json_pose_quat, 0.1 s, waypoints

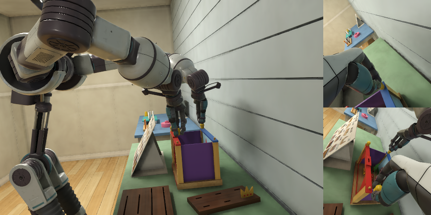R 573 -152 1026, 0 1 -100, 42 91 1, 9, tips 22 42 153, 30 73 154, 6 70 154. L 741 135 1013, 0 1 -100, -9 -100 -1, 0, tips 19 -53 152, 27 -64 154, 6 -61 152. Base. Camera 473 -1225 1252, 4 99 -11, 100 -5 -9
{"right": {"position": [0.573, -0.152, 1.026], "rotation": [0.000, -0.216, -0.976, -0.003], "gripper": 0.009, "thumb": [0.022, 0.042, 0.153], "index": [0.030, 0.073, 0.154], "middle": [0.006, 0.070, 0.154]}, "left": {"position": [0.741, 0.135, 1.013], "rotation": [0.004, -0.999, 0.044, -0.001], "gripper": 0.000, "thumb": [0.019, -0.053, 0.152], "index": [0.027, -0.064, 0.154], "middle": [0.006, -0.061, 0.152]}, "base": [0.000, 0.000, 0.000]}

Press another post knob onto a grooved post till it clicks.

{"right": {"position": [0.574, -0.152, 1.026], "gripper": 0.000, "thumb": [0.022, 0.046, 0.152], "index": [0.030, 0.071, 0.153], "middle": [0.006, 0.068, 0.154]}, "left": {"position": [0.741, 0.135, 1.004], "rotation": [-0.001, -0.999, 0.046, 0.000], "thumb": [0.025, -0.078, 0.141], "index": [0.029, -0.045, 0.145], "middle": [0.007, -0.056, 0.150]}}
